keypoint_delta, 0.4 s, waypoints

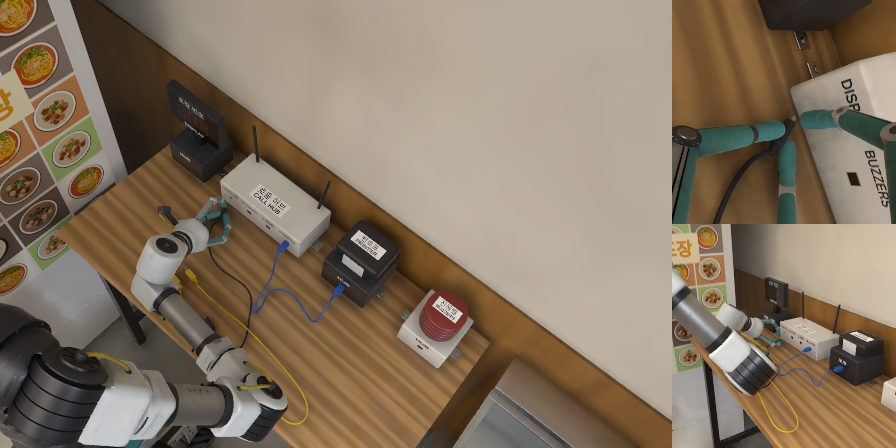R -155 1321 792, 31 58 75, 91 -40 -6, 15, tips 0 -6 199, 19 11 200, -10 10 201. Base. Camera 1335, 9 86 51, 99 -10 0

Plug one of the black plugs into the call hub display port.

R501496499513494499486506501t500505498i500500500m507486496
